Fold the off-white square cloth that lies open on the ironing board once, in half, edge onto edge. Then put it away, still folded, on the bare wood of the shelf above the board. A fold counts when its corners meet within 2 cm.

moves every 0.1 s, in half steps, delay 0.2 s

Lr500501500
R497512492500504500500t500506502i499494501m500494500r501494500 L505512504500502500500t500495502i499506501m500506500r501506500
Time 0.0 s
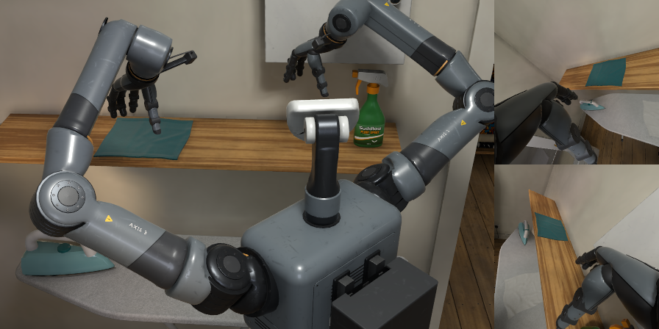C533 R532660591499600500436500577096t517487622i529606624m506607625r482607621e622655547 L438657544500600500564500423096t517513622i529394624m506393625r482393621e421645450

R495530482500508500500t500511502i499489501m500488500r501488500 L512532511500508500500t500489502i499511501m500512500r501512500
R489552466500514500500t500512501i499489501m500488500r501488500 L521558520499514498500i499511501m500512500r501512500
R485572452499518498500t500512500i499488500m500488500r501489500 L529580529499518498500t500489500i499512500m500512500r501512500
R482584445497522499500t500510500i499488500m500488500r501488500 L532594534497522499500t500490500i499512500m500512500r501512500
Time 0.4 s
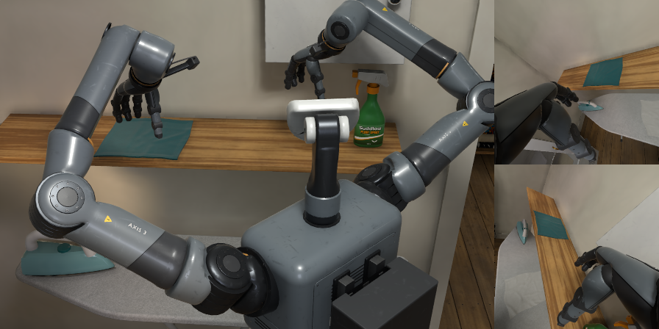C533 R532665588500600500440500580086t517495624i528597625m506599625r483598621e623655545 L440662546500600500561500421087t517505624i528403625m506402625r483402621e421646450

R482588445497524499500t500507500i500495500m500493500r501494500 L534596537498524501500t500490500i499510500m500511500r501510500
R482586447500524500500t500510500i500496500r501493500e502502499 L537594538499522498500t500496500i500504500m500505500r500505500
R483584449500522500500t500502500i500498500m500498500r500498500e496506519 L540594538501522497500t500496500i500502500m500503500r500502500
R482574459497526499500t500503500i500498500r500497500e485494532 L542584542499526498500t500497500r500501500
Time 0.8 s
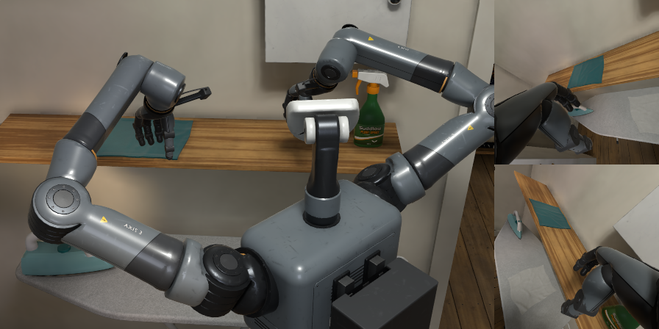C533 R528683576501600499454502589063t517507624i527586625m506587625r484587621e625652536 L447682554500600498547499412061t517493624i527416625m506415625r484416621e418651454

R481560472497530499500t500513499i499491500m500494500e471480536 L546568544499530498500t500501500m500501500
R483544485498534501500t500501500i500499500m500498500e462470530 L548552547500532500500t500494500i500505500m500503500e503516548
R484532494498536501500t500507499i500495499m500496499e458458516 L549540549500534500500t500498500i500501500m500501500
R484528501498536501500t500494500i500503500m500501500e450446500 L548536547502532499500t500494500i500503500m500502500
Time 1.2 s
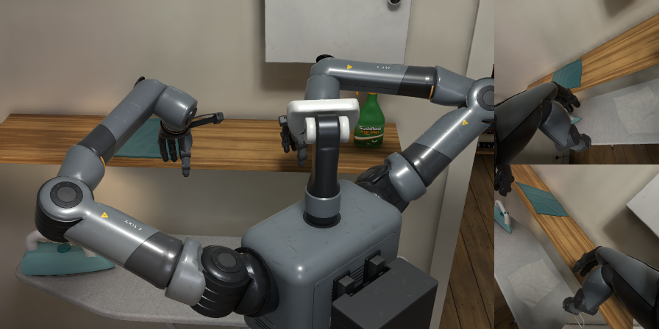C533 R524698568501600497473503596049t517516624i527580625m506583625r484584621e621651542 L456698563501600497528497404058t517492624i527417625m506417625r484417621e416657463

R481532503501532502500m500501500e442442488 L543542543504530499500t500501500i500498500m500499500
R480538506504522502500e445454493 L525546534507520500500i500498500
R479540509506508501500e457472507 L500548522512506499500
R486530507506500501500e473488511 L489536509m500499500
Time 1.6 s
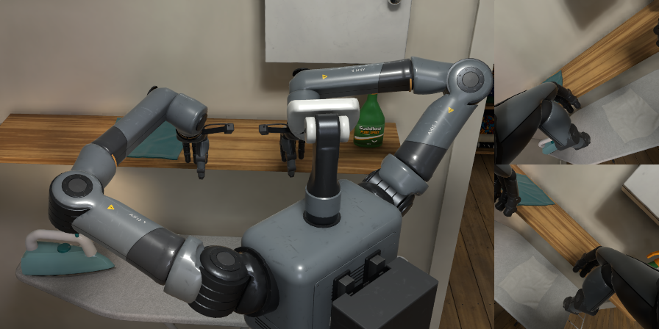C533 R520705568500600498498502600053t517512624i527582625m506583624r484583621e611640542 L466708573500600498506498400053t517488624i527419625m506418625r484417621e418661474

Rt500499500e490498507 L494516502504498499500
hold
L503498498
hold
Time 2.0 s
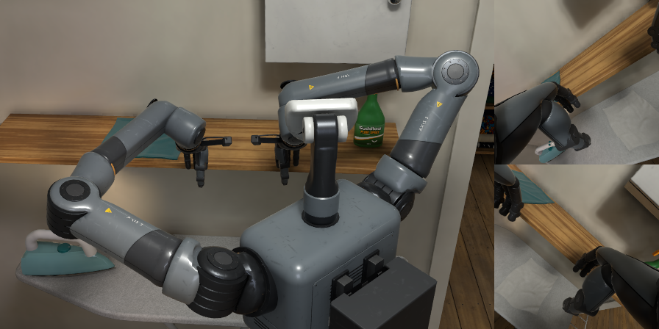C533 R517711570500600500499500600055t517511624i527582625m506583624r484583621e604636543 L464714575500600503505503400056t517489624i527418625m506417625r484417621e417665475

R500500500
hold
R497504499e499504498 L497504499
R500512500e499512498 L500510500e500514500
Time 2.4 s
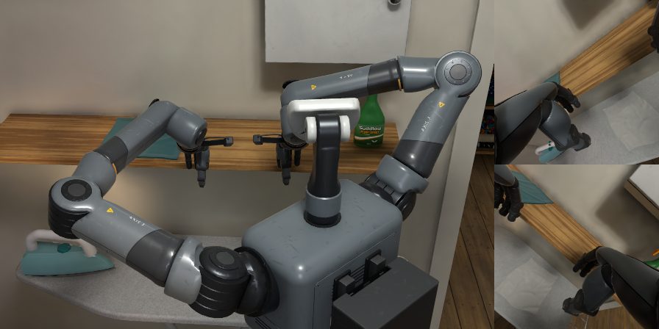C533 R518711570500600500499500600055t517511624i527582625m506583624r484583621e604636543 L465714575500600503505503400056t517489624i527418625m506417625r484417621e417665475

R500520500e500520500 L502518499e500522500
R500526500e498528501 L502526499e500528500
R500532500e500536500 L500534500e500534500
R500540500e500540500 L498542501e500540500
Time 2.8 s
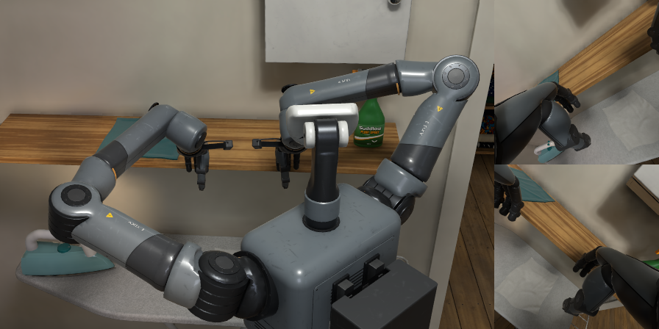C533 R517714570500600500499500600055t517511624i527582625m506583624r484583621e604638543 L465717575500600503505503400056t517489624i527418625m506417625r484417621e417667475

R500548500e497540499 L498548501e500542500
R500550500e496538501 L500550500e500544500
R500546500e496538501 L502546499e500542500
R500542500e498540501 L502540499e499540498
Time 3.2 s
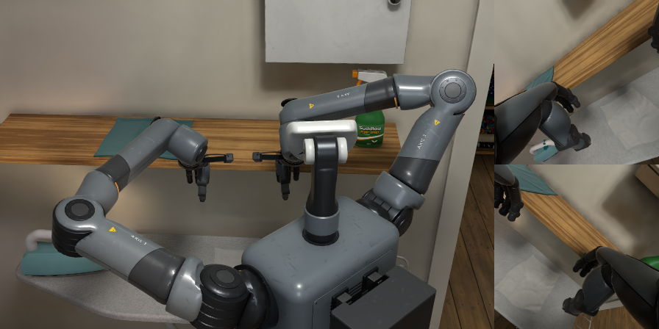C533 R518723570500600500499500600055t517511624i527582625m506583624r484583621e604646543 L465726575500600503505503400056t517489624i527418625m506417625r484417621e417676475

R502540499e500540500 L500538500e499540498
R502536499e500540500 L500536500e500540500
R499538498e500538500 L500540500e500540500
R499538498e500540500 L500540500e500538500
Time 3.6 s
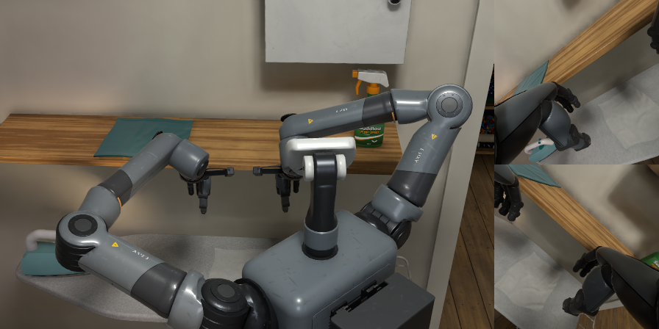C533 R518732570500600500499500600055t517511624i527582625m506583624r484583621e604655543 L465735575500600503505503400056t517489624i527418625m506417625r484417621e417684475

R500538500e500540500 L500538500e500538500
R500536500e500540500 L500536500e499538498
R500540500e497540499 L500540500e499540498
R500542500e500540500 L500540500e499540498
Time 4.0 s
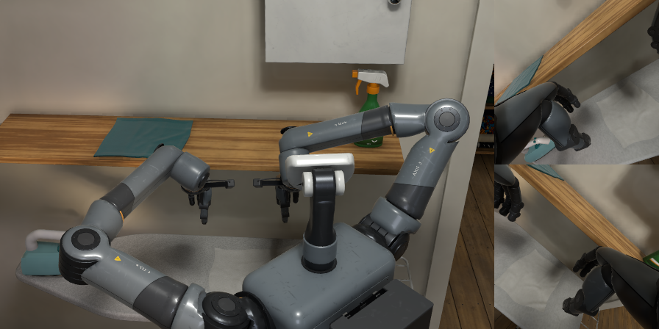C533 R518741570500600500499500600055t517511624i527582625m506583624r484583621e604663543 L465744575500600503505503400056t517489624i527418625m506417625r484417621e417693475

R500540500e500540500 L500538500e500540500
R500538500e500540500 L500538500e499540498
R500538500e500540500 L500540500e499540498
R500538500e500540500 L500540500e499540498
